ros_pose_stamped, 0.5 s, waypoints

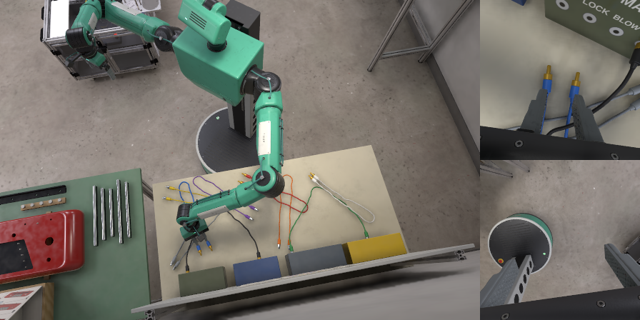R 347 -434 375, 0 0 -100, 0 -100 0, 110. L 714 302 85, 24 36 -90, 85 -53 1, 32. Base. Camera 729 568 1546, -28 -21 -94, -53 84 -3
right_pose: {position: {x: 0.3469, y: -0.4343, z: 0.3747}, orientation: {x: -1.000, y: 0.000, z: 0.001, w: 0.001}}
right_gripper: {position: 0.1100}
left_pose: {position: {x: 0.7137, y: 0.3023, z: 0.0848}, orientation: {x: -0.853, y: -0.475, z: -0.194, w: 0.100}}
left_gripper: {position: 0.0324}
base: {forward: 0.0000, left: 0.0000, turn_left: 0.000}

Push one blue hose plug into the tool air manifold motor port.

right_pose: {position: {x: 0.3471, y: -0.4344, z: 0.3748}, orientation: {x: -1.000, y: 0.000, z: 0.000, w: 0.001}}
left_pose: {position: {x: 0.6952, y: 0.3059, z: 0.0620}, orientation: {x: -0.842, y: -0.494, z: -0.189, w: 0.108}}
base: {forward: 0.0003, left: 0.0001, turn_left: 0.000}
